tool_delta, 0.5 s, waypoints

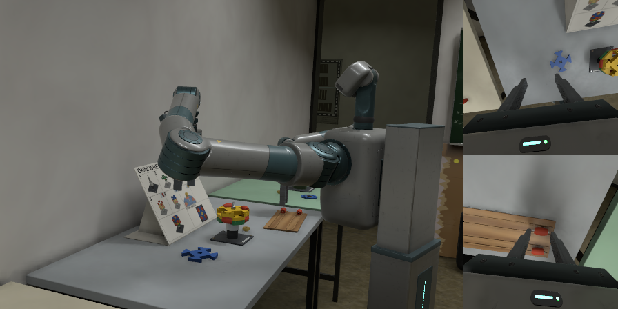R 257 477 2053, 0 100 0, 28 0 96, 52. L -132 277 1371, 0 100 0, 38 0 92, 75. Base. Camera 540, 1 13 99, 100 -4 0

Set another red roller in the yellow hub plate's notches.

R499500525500500500499 L500500500 B500500500
